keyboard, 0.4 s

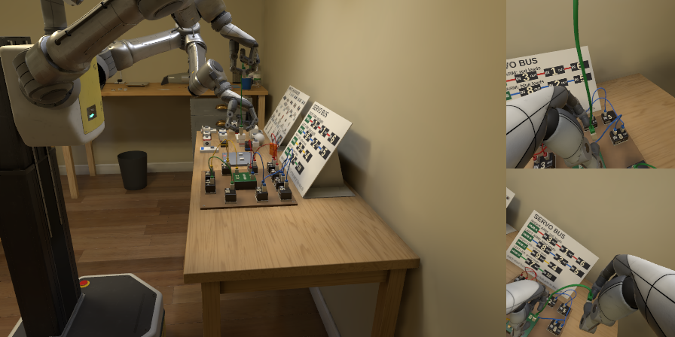R -28 107 1133, 0 100 0, 99 0 12, 0, tips 18 41 122, 19 64 123, 7 48 68, -11 47 60. L -38 302 1191, -1 88 -47, -99 -7 -12, 17, tips 16 -28 122, 17 -74 123, 7 -47 80, -11 -44 71. Base. Camera 1285, 0 35 94, 100 -1 0

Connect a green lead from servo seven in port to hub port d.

L> x10 thumb 2 -8 0 index 1 8 1
